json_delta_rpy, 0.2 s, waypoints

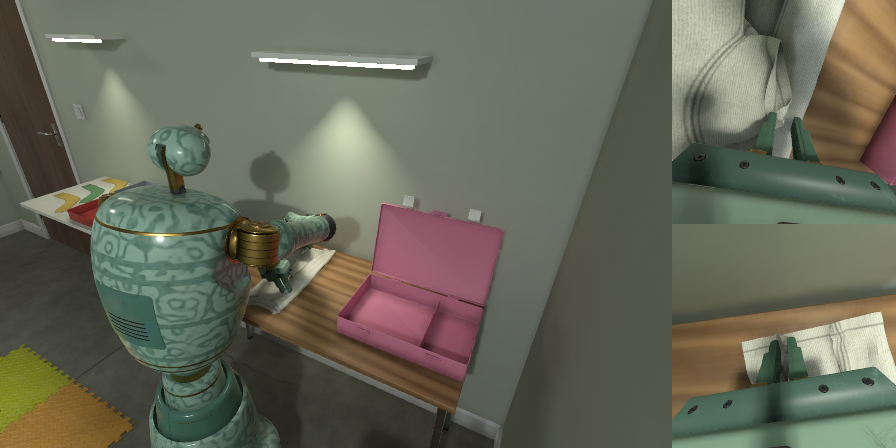R 671 -88 25, 56 -2 -83, -2 -100 0, 11. L 353 -151 32, 16 -31 -94, -2 -95 31, 22. Base. Camera -592 -717 877, 82 32 -47, 37 -93 1

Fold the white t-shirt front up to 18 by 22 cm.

{"right": {"position": {"x": -0.4, "y": -3.8, "z": 0.3}, "grip": 0.16}, "left": {"position": {"x": -0.1, "y": -3.5, "z": 0.8}, "rotation": {"roll": -0.2, "pitch": 0.1, "yaw": -0.1}, "grip": 0.25}, "base": {"forward": 0.0, "left": 0.2, "turn_left": 0.0}}
